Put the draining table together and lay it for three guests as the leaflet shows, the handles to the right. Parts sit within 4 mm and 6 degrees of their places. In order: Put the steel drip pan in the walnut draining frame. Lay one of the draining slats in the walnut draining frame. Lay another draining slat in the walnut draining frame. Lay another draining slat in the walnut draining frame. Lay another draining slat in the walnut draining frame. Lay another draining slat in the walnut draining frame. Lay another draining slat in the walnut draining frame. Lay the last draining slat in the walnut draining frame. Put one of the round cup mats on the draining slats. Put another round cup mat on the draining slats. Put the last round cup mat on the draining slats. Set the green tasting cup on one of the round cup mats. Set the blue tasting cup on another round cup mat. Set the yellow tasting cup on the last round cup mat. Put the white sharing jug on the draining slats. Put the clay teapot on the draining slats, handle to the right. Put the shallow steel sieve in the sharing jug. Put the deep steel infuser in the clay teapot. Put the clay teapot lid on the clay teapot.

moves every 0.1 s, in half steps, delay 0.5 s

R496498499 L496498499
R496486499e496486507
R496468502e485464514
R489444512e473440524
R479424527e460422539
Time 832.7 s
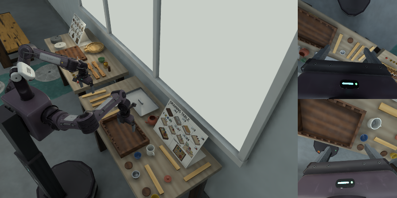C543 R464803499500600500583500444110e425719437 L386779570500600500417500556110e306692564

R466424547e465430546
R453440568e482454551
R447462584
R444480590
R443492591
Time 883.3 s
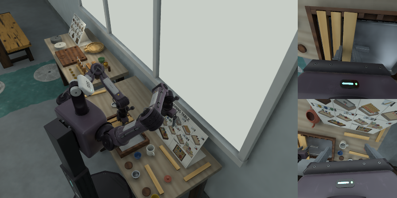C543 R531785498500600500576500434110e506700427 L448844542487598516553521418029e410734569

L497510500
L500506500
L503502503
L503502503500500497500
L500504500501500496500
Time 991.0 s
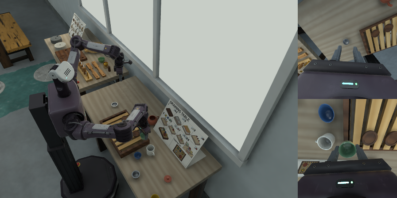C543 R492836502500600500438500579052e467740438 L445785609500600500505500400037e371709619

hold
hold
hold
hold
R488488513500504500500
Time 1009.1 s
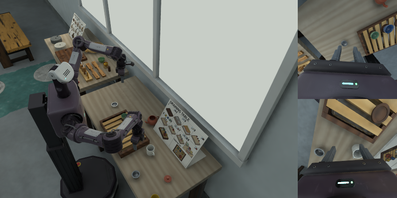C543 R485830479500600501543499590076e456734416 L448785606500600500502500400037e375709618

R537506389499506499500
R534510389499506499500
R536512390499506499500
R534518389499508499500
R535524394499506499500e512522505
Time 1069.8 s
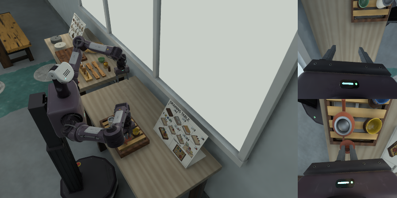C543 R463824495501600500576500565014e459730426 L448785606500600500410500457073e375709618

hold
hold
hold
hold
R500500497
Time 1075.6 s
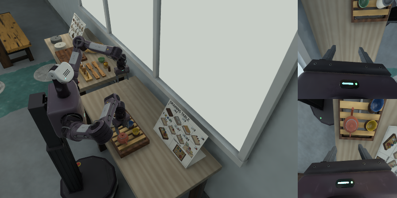C543 R458800489500600500575500566070e446713417 L448785606500600500410500457073e375709618

done
